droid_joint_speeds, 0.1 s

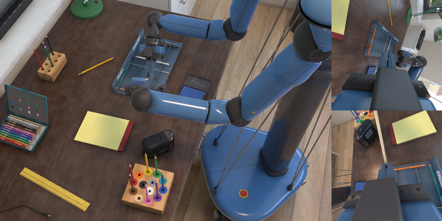R joints 20 1 95 48 -94 -75, 474 -188 136, 26 69 -68, 88 -46 -14, 5. L joints -15 18 84 50 -82 9, 542 -87 218, 6 -80 -60, -18 -60 78, 6. Torso joints 739. Base. Camera 564 850 1357, -8 -57 -82, -98 18 -2

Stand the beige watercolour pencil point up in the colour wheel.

[0.00, 0.00, 0.00, 0.00, 0.00, 0.00, 0.83, 0.00, 0.00, 0.00, 0.00, 0.00, 0.00, 1.00, 0.000, 0.000, 0.000, 0.00]
